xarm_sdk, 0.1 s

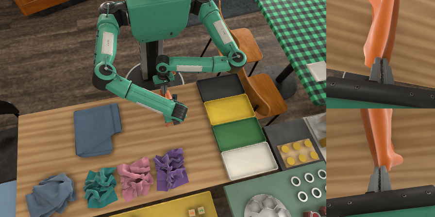R 617 -40 149, -25 0 -97, -3 100 1, 2. L 441 -42 149, 26 1 -97, 3 -100 0, 4. Base. Camera 1034 -239 1293, -39 13 -91, 25 97 3
right.set_servo_cartesian([617.3, -40.5, 148.7, 179.7, -14.5, -178.1])
right.set_gripper_position(17)
left.set_servo_cartesian([441.3, -42.5, 149.3, -179.9, -15.0, 1.5])
left.set_gripper_position(29)
base.move(0.0, 0.0, 0.0)

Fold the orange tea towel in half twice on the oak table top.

right.set_servo_cartesian([608.3, -49.1, 159.1, 179.7, -14.6, -185.5])
right.set_gripper_position(24)
left.set_servo_cartesian([440.6, -29.7, 159.3, -179.9, -14.9, -5.8])
left.set_gripper_position(30)
base.move(-0.1, 0.0, 0.0)
